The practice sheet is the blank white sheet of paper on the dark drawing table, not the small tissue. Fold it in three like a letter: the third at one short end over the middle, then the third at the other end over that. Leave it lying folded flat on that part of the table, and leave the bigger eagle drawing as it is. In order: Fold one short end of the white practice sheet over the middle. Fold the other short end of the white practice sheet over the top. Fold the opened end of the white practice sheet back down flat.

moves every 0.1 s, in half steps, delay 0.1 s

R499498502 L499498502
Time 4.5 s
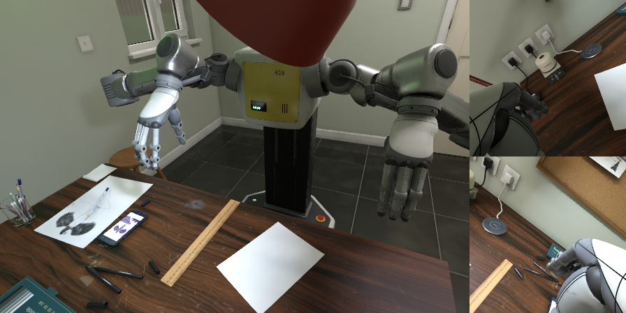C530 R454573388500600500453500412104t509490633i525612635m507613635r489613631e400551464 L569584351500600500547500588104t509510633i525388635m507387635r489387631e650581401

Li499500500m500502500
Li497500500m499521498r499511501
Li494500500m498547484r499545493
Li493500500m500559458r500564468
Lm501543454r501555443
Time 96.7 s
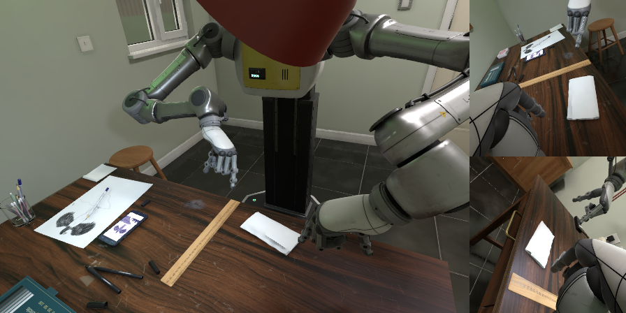C530 R480609409474594477566499424073t509490633i517612634m506547580r489543572e403575487 L540604339505598517597500476073t509510633i516390635m507452580r489456571e623531378

hold
hold
hold
hold
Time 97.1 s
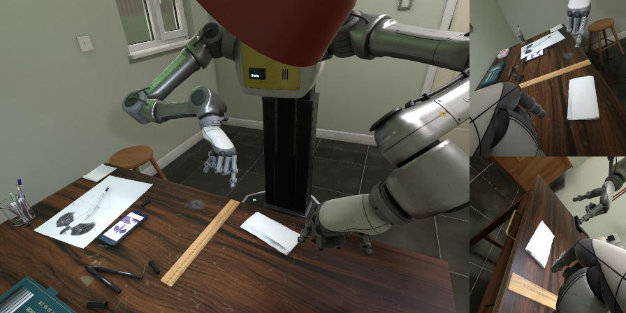C530 R480609409474594477565500424073t509490633i517612634m506547580r489543572e403575487 L540603339504598517597500476073t509510633i516390635m507452580r489456571e623531378

hold
L499498502
hold
hold
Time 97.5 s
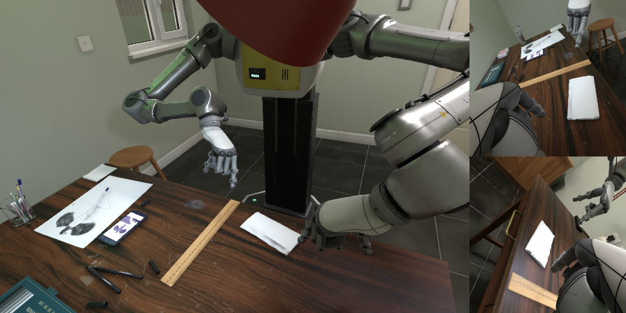C530 R479609409474594477565500424073t509490633i517612634m506547580r489543572e403575487 L540603339504598517597500476073t509510633i516390635m507452580r489456571e623531378

hold
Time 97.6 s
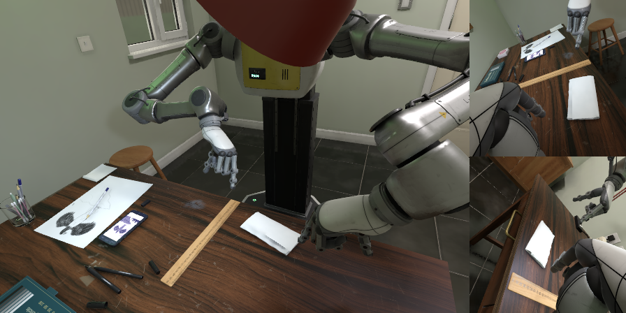C530 R479609409474594477565500424073t509490633i517612634m506547580r489543572e403575487 L540603339504598517597500476073t509510633i516390635m507452580r489456571e623531378

hold
hold
hold
hold
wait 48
done
